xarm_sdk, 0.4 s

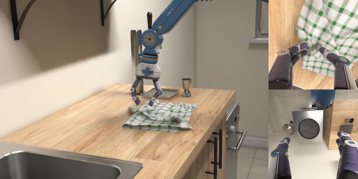R 532 -234 1334, 0 0 -100, 0 100 0, 126, tips 0 -75 146, 12 74 147, -12 74 147. L 604 465 969, 13 7 -99, -95 -26 -15, 32, tips 0 25 145, 12 -24 146, -12 -23 146. Camera 76 1709 1340, 40 -88 -23, -91 -41 -4
right.set_servo_cartesian([532.2, -233.6, 1333.9, 180.0, -0.1, -179.8])
right.set_gripper_position(850)
right.move_thumb(0.0, -74.9, 145.6)
right.move_index(11.5, 73.6, 146.7)
right.move_middle(-11.5, 73.6, 146.7)
left.set_servo_cartesian([604.3, 464.6, 968.8, -171.6, 2.1, -74.2])
left.set_gripper_position(213)
left.move_thumb(0.0, 25.1, 145.4)
left.move_index(11.5, -23.7, 146.4)
left.move_middle(-11.5, -23.5, 146.3)

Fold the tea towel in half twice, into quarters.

right.set_servo_cartesian([532.4, -233.7, 1333.8, 180.0, -0.2, -179.9])
left.set_servo_cartesian([601.0, 476.2, 972.8, -177.8, 0.5, -96.5])
left.set_gripper_position(215)
left.move_thumb(0.0, 25.3, 145.0)
left.move_index(11.5, -24.0, 146.5)
left.move_middle(-11.5, -23.6, 146.2)
